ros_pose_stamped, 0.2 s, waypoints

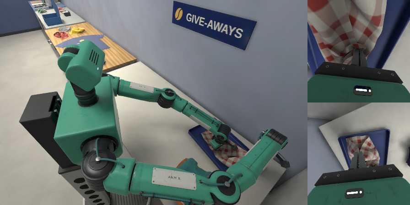R 821 -279 162, 13 4 -99, -96 -23 -14, 3. L 729 -107 20, 14 3 -99, -96 -23 -14, 2. Base. Camera 188 -517 950, 19 70 -69, 96 -26 0
right_pose: {position: {x: 0.8208, y: -0.2787, z: 0.1618}, orientation: {x: -0.783, y: 0.618, z: -0.042, w: 0.056}}
right_gripper: {position: 0.0033}
left_pose: {position: {x: 0.7287, y: -0.1075, z: 0.0200}, orientation: {x: -0.783, y: 0.618, z: -0.045, w: 0.056}}
left_gripper: {position: 0.0023}
base: {forward: 0.0000, left: 0.0000, turn_left: 0.000}

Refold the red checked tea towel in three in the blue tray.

right_pose: {position: {x: 0.8228, y: -0.2795, z: 0.1696}, orientation: {x: -0.784, y: 0.618, z: -0.036, w: 0.051}}
right_gripper: {position: 0.0017}
left_pose: {position: {x: 0.7285, y: -0.1075, z: 0.0150}, orientation: {x: -0.785, y: 0.617, z: -0.042, w: 0.052}}
left_gripper: {position: 0.0007}
base: {forward: 0.0002, left: -0.0002, turn_left: 0.000}
